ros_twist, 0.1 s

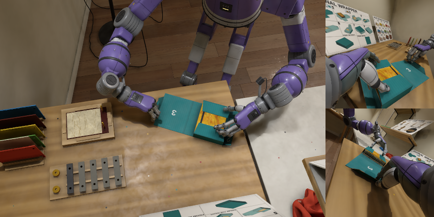R 551 -105 843, -2 39 -92, -3 92 39, 0, tips 15 39 125, 21 53 126, 4 54 125, -13 50 122. L 483 151 876, 6 -71 -70, -99 7 -15, 81, tips 18 0 125, 21 -95 125, 4 -96 125, -11 -98 121. Base. Camera 1033 138 1902, -43 -18 -88, -40 92 0

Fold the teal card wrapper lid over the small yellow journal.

right_twist: {linear: {x: -0.009, y: 0.003, z: 0.073}, angular: {x: -0.08, y: 0.08, z: 0.00}}
right_gripper: {position: 0.000}
right_thumb: {thumb_x: 0.010, thumb_y: 0.053, thumb_z: -0.021}
right_index: {index_x: 0.001, index_y: -0.033, index_z: -0.009}
right_middle: {middle_x: 0.000, middle_y: 0.000, middle_z: 0.000}
right_ring: {ring_x: 0.000, ring_y: 0.000, ring_z: 0.000}
left_twist: {linear: {x: 0.000, y: 0.000, z: 0.000}, angular: {x: 0.00, y: 0.00, z: 0.00}}
left_gripper: {position: 0.082}
left_thumb: {thumb_x: 0.000, thumb_y: 0.000, thumb_z: 0.000}
left_index: {index_x: 0.000, index_y: 0.000, index_z: 0.000}
left_middle: {middle_x: 0.000, middle_y: 0.000, middle_z: 0.000}
left_ring: {ring_x: 0.000, ring_y: 0.000, ring_z: 0.000}
cmd_vel: {linear: {x: 0.000, y: 0.000}, angular: {z: 0.00}}
